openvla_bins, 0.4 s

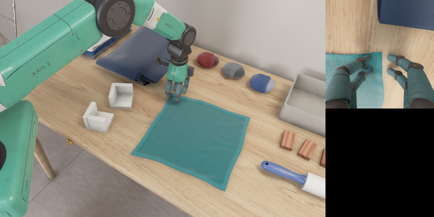R 54 -55 1034, 0 68 73, 39 -67 63, 33, tips 18 -25 146, 18 25 146, -18 25 146, -18 -24 146. Camera 736, 1 -68 -73

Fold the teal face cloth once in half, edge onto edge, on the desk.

127 129 128 128 128 128 56 128 131 128 128 125 128 128 125 128 128 131 127
